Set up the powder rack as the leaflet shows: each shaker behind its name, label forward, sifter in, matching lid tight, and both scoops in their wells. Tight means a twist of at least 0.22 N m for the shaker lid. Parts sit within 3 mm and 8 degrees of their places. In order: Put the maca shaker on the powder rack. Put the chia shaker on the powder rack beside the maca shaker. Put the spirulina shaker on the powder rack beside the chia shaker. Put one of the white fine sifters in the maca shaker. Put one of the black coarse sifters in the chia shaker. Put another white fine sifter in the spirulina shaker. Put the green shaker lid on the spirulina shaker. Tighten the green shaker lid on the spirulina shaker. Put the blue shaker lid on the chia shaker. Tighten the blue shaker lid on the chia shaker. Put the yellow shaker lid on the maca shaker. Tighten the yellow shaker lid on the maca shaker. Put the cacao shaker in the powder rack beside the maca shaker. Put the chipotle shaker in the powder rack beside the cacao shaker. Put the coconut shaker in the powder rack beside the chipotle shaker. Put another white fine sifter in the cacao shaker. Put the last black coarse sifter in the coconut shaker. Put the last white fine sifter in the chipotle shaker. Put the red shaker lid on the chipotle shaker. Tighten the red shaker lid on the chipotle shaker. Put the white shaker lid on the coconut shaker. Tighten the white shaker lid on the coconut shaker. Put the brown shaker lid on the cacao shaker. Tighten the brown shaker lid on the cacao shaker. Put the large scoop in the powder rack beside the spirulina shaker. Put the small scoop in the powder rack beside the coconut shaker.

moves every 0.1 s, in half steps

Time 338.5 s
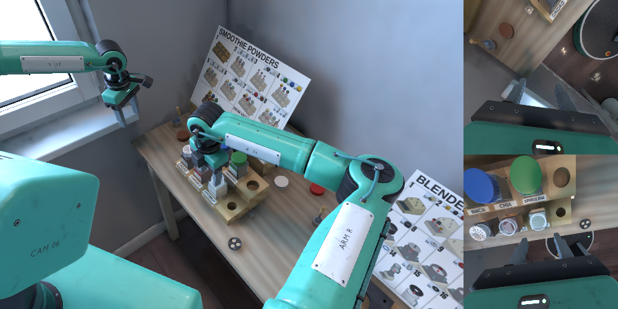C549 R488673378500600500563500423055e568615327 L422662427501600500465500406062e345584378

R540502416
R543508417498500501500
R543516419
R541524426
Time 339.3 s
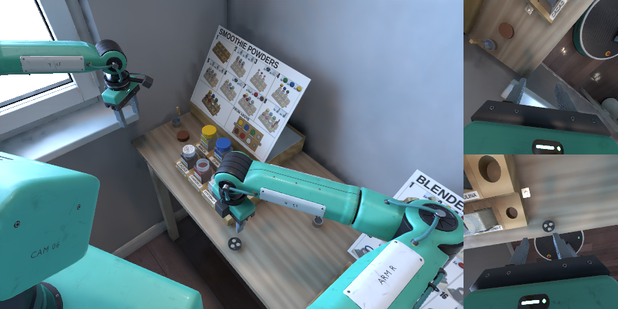C549 R503683348500600500563500423052e587621306 L422662427501600500465500406062e345584378

R511548474
R509546479
R504542486
R502542491
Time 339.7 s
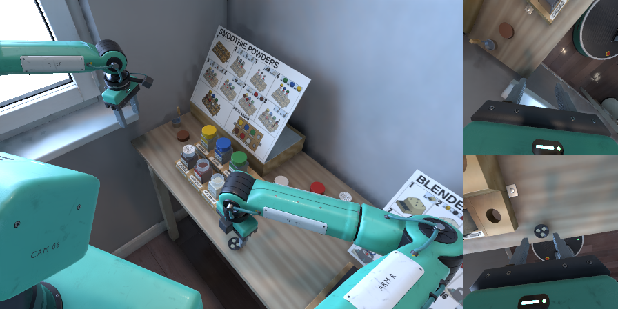C549 R506695342500600500563500423052e589627302 L422662427501600500465500406062e345584378

R501536496e496514501
R501530498
R500522500
R499516496
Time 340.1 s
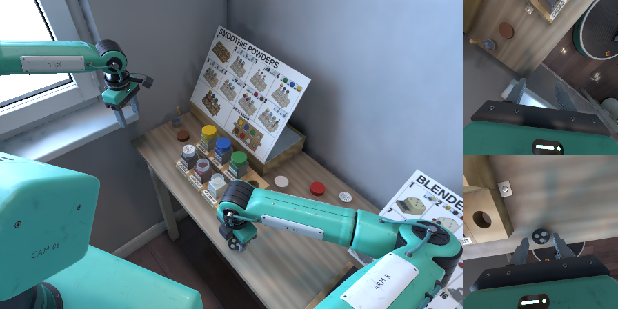C549 R506702342500600500563500423052e588630302 L422662427501600500465500406062e345585378

R499512496
R499508498
hold
hold
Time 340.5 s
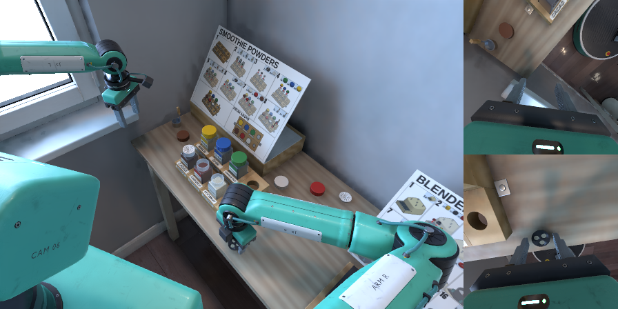C549 R506704342500600500563500423052e588631302 L422662427501600500465500406062e345585378

hold
R502502499
R502508499500500500497
hold
R501500498
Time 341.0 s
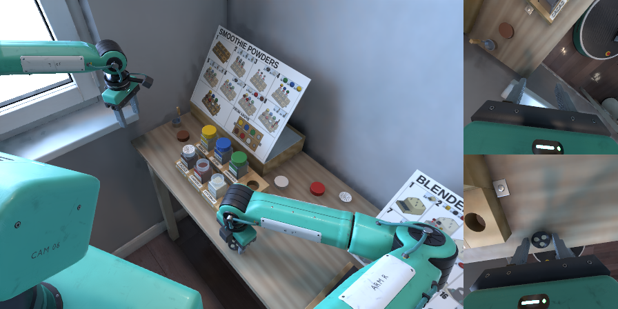C549 R506706342500600500563500423049e588632302 L422662427501600500465500406062e345585378

R501498498500500500497
hold
R499498498500500500497
hold
